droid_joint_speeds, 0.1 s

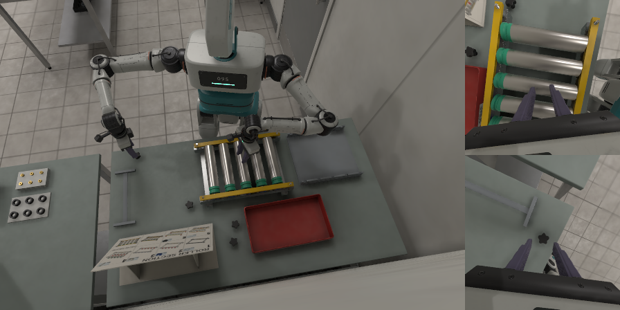R joints 76 82 -76 110 -92 90 -92, 386 -422 938, 0 0 -100, -86 -50 0, 56. L joints 82 41 -78 123 85 -91 24, 379 109 967, 8 -13 -99, -84 -55 1, 37. Torso joints 382. Base. Camera 931 135 2127, -43 -5 -90, -11 99 -1

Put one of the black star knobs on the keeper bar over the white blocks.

[-0.12, 0.04, -0.09, 0.01, -0.09, -0.21, -0.05, 0.56, -0.03, -0.07, -0.02, -0.69, -0.26, 0.35, 0.12, 0.68, 0.008, 0.000, 0.000, 0.00]
